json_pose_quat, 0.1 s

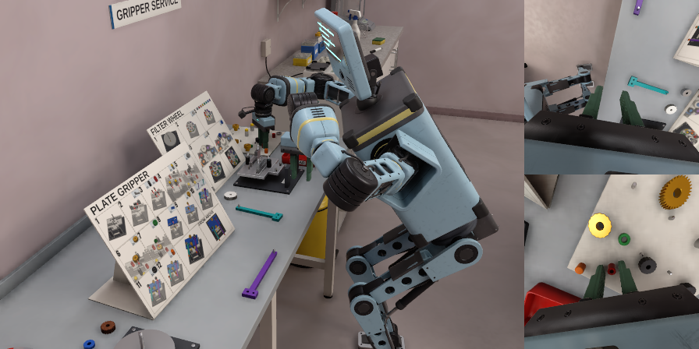R 517 -299 25, 0 0 -100, 52 -86 0, 25. L 350 270 172, -1 1 -100, 97 -24 -1, 32. Base. Camera 321 1596 828, 10 -89 -44, -99 -10 -1
{"right": {"position": [0.517, -0.299, 0.025], "rotation": [0.000, -0.963, -0.269, -0.001], "gripper": 0.025}, "left": {"position": [0.350, 0.270, 0.172], "rotation": [0.004, -0.788, -0.616, 0.000], "gripper": 0.032}, "base": [0.000, 0.000, 0.000]}

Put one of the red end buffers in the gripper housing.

{"right": {"gripper": 0.000}}
